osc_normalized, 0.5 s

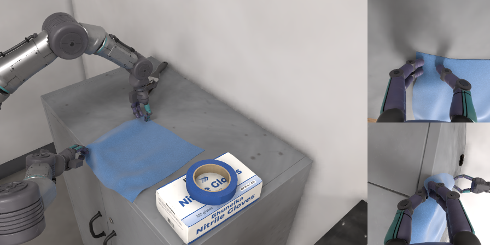R 201 259 10, 19 85 -50, 11 48 87, 0, tips 0 -4 98, 8 4 98, -8 4 98. L 327 436 12, 0 0 -100, 80 -60 0, 16, tips 0 16 97, 8 -12 97, -8 -12 97. Camera 533 -398 662, -8 78 -62, 99 10 1

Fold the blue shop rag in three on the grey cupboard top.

[0.000, 0.000, 0.000, 0.000, 0.000, 0.000, 1.00, 0.000, 0.000, 0.000, 0.000, 0.000, 0.000, 0.000, 0.000, 0.000, 0.000, 0.002, 0.007, 0.000, 0.000, 0.000, 0.82, 0.000, 0.000, 0.000, 0.000, 0.037, 0.000, 0.000, -0.002, -0.003]
